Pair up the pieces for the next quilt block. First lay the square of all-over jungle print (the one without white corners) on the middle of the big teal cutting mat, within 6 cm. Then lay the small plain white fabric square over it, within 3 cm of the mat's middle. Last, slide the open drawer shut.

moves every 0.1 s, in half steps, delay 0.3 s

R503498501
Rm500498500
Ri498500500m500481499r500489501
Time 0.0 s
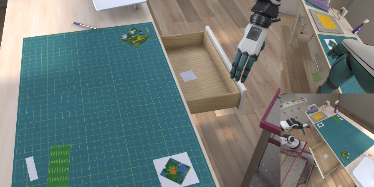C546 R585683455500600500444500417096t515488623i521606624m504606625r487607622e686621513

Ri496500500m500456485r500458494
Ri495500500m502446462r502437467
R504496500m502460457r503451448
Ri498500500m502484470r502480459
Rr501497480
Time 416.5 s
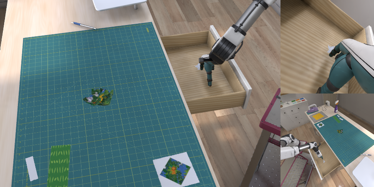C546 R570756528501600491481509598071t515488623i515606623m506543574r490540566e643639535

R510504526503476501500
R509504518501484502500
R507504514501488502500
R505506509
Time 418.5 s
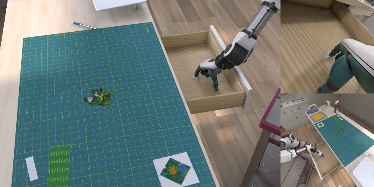C546 R570761520503600497436504577071t515488623i515605623m506543574r490540566e649644539

R499502475497492499500i502493502
Ri502492502
Ri502492502
Ri502492502
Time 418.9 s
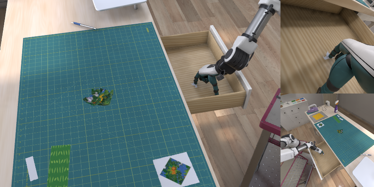C546 R568760512503600497429505571069t515488623i515601625m506543574r490540566e645644539

Ri502492502
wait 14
Ri501494501
hold
hold
R504504499
hold
hold
hold
hold
hold
hold
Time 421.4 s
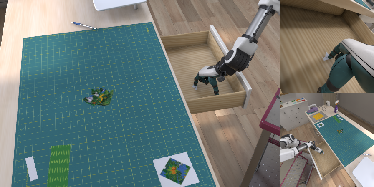C546 R567760510503600497428504569068t515488623i515598625m506543574r490540566e644644539

Ri500494501
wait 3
Ri501494502
hold
hold
Ri501494501
Ri501495501
hold
R504502499i501496501
R504498499
R504492499499498498500i501496501
R504490500499494498500
R506490504499486498500i500504499
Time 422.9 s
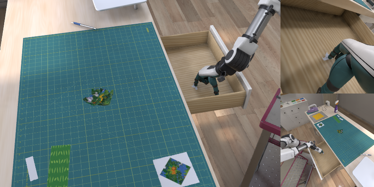C546 R567760510503600497428504569068t515488623i515598626m506543574r490540566e644644539

R508492510499480498500i499510497
R511494511500474500500i499510497
R511494513500470500500i499507498
R511494513500468500500
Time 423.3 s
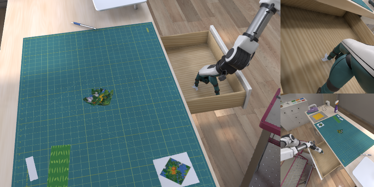C546 R568759510504600497425505565066t515488623i516595627m506543574r490540566e646642537

R510494515500466500500i500501500e536488493
R508496516498466501500
R508496516498466501500
R508496516500468500500
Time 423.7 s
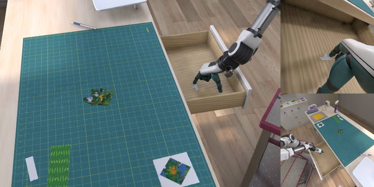C546 R570758513506600499412506548072t515488623i515606624m506543574r490540566e653638536

R506496515500468500500
R504498516500466500500
R504498516500466500500
R504498516500468500500
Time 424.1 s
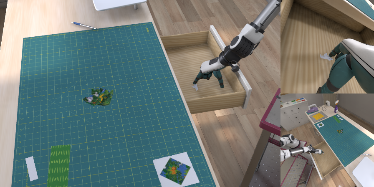C546 R571758516506600500403506525072t515488623i515606624m506543574r490540566e658635533

R502498516500468500500
R502500516500468500500
R501500515500470500500
R500500513499474498500
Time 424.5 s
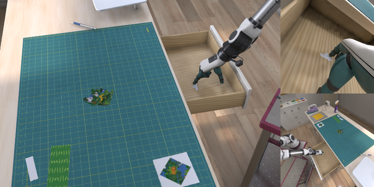C546 R571758519506600502400506500072t515488623i515606624m506543574r490540566e656631530

R499498509499480498500
R500500504500488500500
R501506504
R503508501
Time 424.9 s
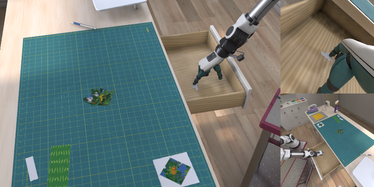C546 R571759522506600503403507478072t515488623i515606624m506543574r490540566e650628527

R503506501
R503504497
R504504492
R504504483497498499500
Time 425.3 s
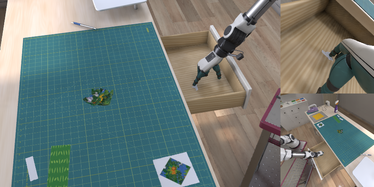C546 R571760523506600503404507473072t515488623i515606624m506543574r490540566e649629528

R507502474
R510502464497498497500i502498501
R512502457497500497500
R513502450496498495500i503497501
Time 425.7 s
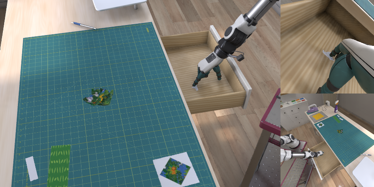C546 R571760522505600503404506472072t515488623i514607623m506543574r490540566e650630529

R515502448494498496500i503497502
R513504444i503496502
R515504448495498498500i503496502
R514504452496498495500
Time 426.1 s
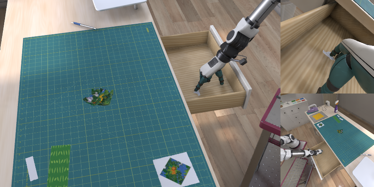C546 R572761513506600500404506471073t515488623i514608623m506543574r490540566e651630529

R512502459496498495500i503494502
R510504464
R509504473499498496500i502494502
R508504480499498496500
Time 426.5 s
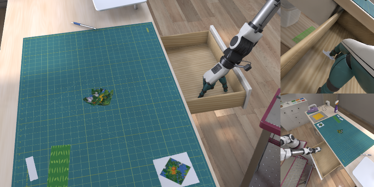C546 R575761503506600497405505471073t515488623i515608623m506543574r490540566e652631530

hold
hold
hold
hold
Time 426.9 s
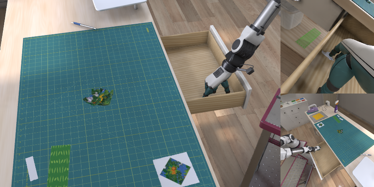C546 R576761497507600495405505469072t515488623i515606623m506543574r490540566e652632531

hold
hold
Ri502494502
Ri502493502
Ri501492502
Ri501491502
R506504498500500496500i501490503
Ri501489503
Ri501488503
Ri501487503
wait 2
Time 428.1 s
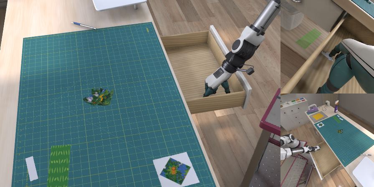C546 R576760496507600495405505469071t515488623i515604624m506543574r490540566e652632531

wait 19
R504498499505502496500
R504492500509504496500
R503486507516506496500e490478480
R501484519523508498500e495478481
R505488526525508499500i499510498
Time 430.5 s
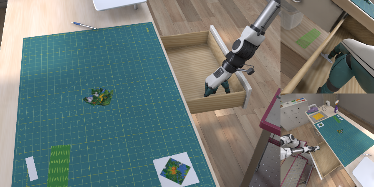C546 R576760496507600497405505470066t515488623i516595626m506543574r490540566e652632531

R511496524523510500500i499513497
R510504515517510500500i499511497
R507510508508508499500
R505512502504506499500i500502499
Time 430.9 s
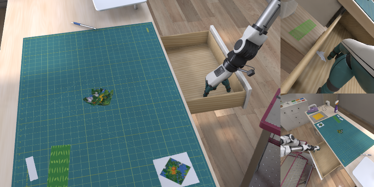C546 R576758501508599512403511477068t515488623i516597626m506543574r490540566e652628527

R503512501i500501500
R503516501
R503518501
R503514501i502496502
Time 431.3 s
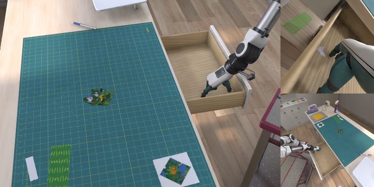C546 R577760502509598517402512483071t515488623i515605623m506543574r490540566e652630529

Ri502493503
Ri503491504
Ri503490504
Ri503489504
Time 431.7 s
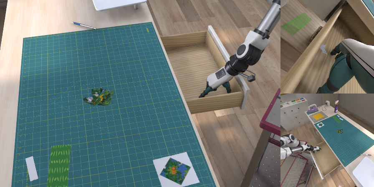C546 R577761502507598517402510483075t515488623i513612621m506543574r490540566e654634532

Ri503488505
R505508502499500492500i504486505
R503500503i504485505
R502490506496496491500i504484505
R502484506497492493500i503485505
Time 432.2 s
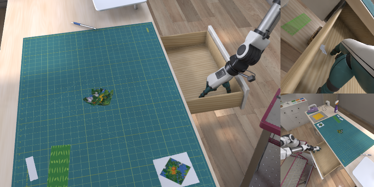C546 R577761502506598517402509483074t515488623i514611621m506543574r490540566e654635533

R505482507498490494500
R504486509496484495500i499501500
R502492512494478496500i498508497
R502496512494474496500i497509497
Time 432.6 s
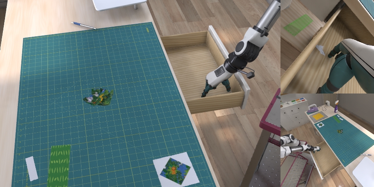C546 R577759503508599515403511480068t515488623i518598626m506543574r490540566e653630529

R503498514494472496500i498507498
R501498515494470496500
R501498515492470496500i500501500
R501496515494472496500
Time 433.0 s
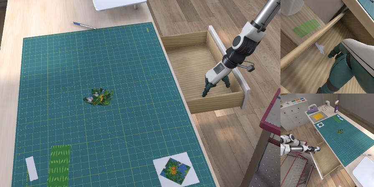C546 R577758505509599513407513465070t515488623i516602625m506543574r490540566e649624523

R502496512495476498500
R501498508497482497500
R501500504497488497500
R501504502499492498500e495508508
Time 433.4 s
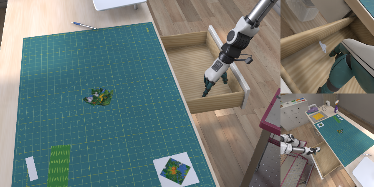C546 R577758508509599511418513445071t515488623i515606624m506543574r490540566e642621519

R503508501
R503510501
R501510497
R503510497
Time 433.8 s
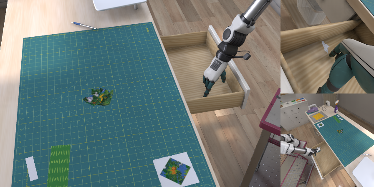C546 R576758509510599510424513436071t515488623i515605624m506543574r490540566e639622519

R502514495
R503514490
R503512486i503500500
Ri505499501
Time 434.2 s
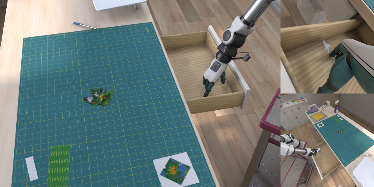C546 R576760509508599509424512436071t515488623i514605624m506543574r490540566e640624522

Ri507500501
Ri508501501
Ri509501501
Ri509500501
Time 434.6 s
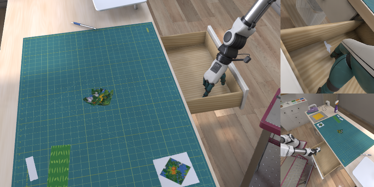C546 R576760508507599508423511437071t515488623i511605623m506543574r490540566e642625523

Ri508499501
R506512493i508497502
R507512491502498495500
R508512488i508496502
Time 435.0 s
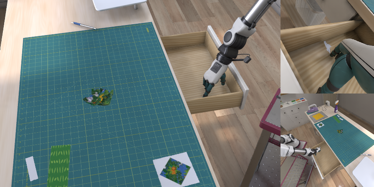C546 R576760508507599508423511437072t515488623i513608623m506543574r490540566e642625523

R508510488502498495500i507494503
R508510486
R507510485i506492503
R506508487
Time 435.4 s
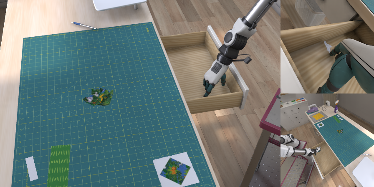C546 R576761507506600508423510437073t515488623i515609622m506543574r490540566e643626524

R507510489i505492503
R507510489i505492503
Ri506492503
Ri506492503
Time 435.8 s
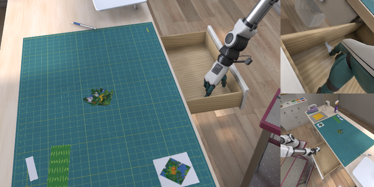C546 R576761505506600507423509437073t515488623i516608623m506543574r490540566e644626525

Ri506492503
Ri506491503
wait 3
Ri506490503
hold
Ri506489503
Ri506488504
Ri506486504
Ri506485504
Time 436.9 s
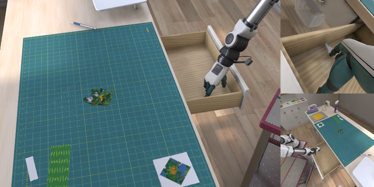C546 R576760504505600507423509437072t515488623i515607623m506543574r490540566e644626525

Ri506485504
Ri506486504
hold
hold
hold
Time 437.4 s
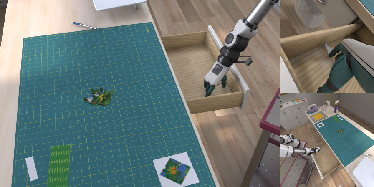C546 R576760504505600507423508437071t515488623i516604624m506543574r490540566e644626525

hold
hold
hold
hold
Ri505488503
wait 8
Ri504488503
hold
hold
hold
hold
hold
R506496498496498489500
R504482500490500485500e469480473
R503482501493500486500
Ri497509498
Ri496513497
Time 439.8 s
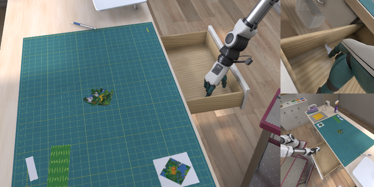C546 R577760504507600504423508436068t515488623i518598626m506543574r490540566e643626524

R503496501
Ri498505498
hold
hold
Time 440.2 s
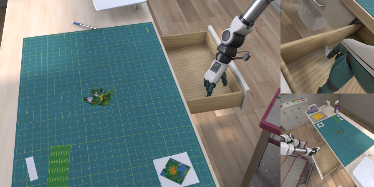C546 R577758504513599501424510436069t515488623i517601625m506543574r490540566e640623521

hold
hold
hold
hold
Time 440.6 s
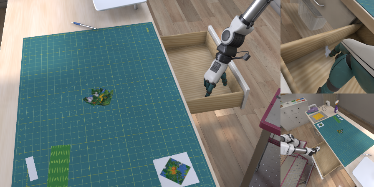C546 R577758504513599501424511436072t515488623i515606623m506543574r490540566e640623521

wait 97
R504498499501506502500
R505498496501512504500
R504500492504518505500
R502500489505524507500
R501500487505528507500
R501498487505526507500
R502498489506522504500
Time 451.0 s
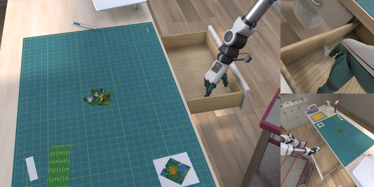C546 R577758503511599501419510443072t515488623i515606623m506543574r490540566e643624522

R502498493503516503500
R501504497501508504500
R502510499501502502500
R504510499
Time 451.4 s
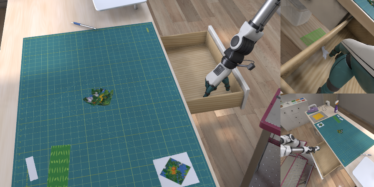C546 R577758500508600503409509459072t515488623i515606623m506543574r490540566e649626525

R503506497
R504504492
R503504490
R505502490i502500501
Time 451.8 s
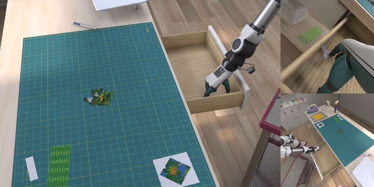C546 R577760500507600504408508463072t515488623i515606623m506543574r490540566e650629528

R505502490i503499501
Ri503498501
Ri503497501
hold
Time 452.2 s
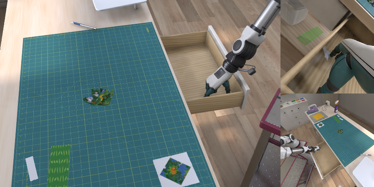C546 R577761498506600504407507463072t515488623i513607623m506543574r490540566e651630529

Ri504497501
Ri504496502
Ri504494502
Ri503492503
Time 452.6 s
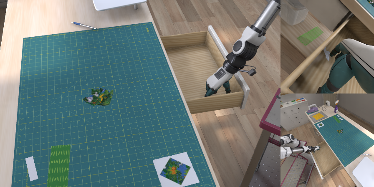C546 R577761498506600504407507463072t515488623i514607622m506543574r490540566e651630529

Ri503490503
Ri502489504
Ri502487504
Ri502486504
Ri502486503
Ri502487503
hold
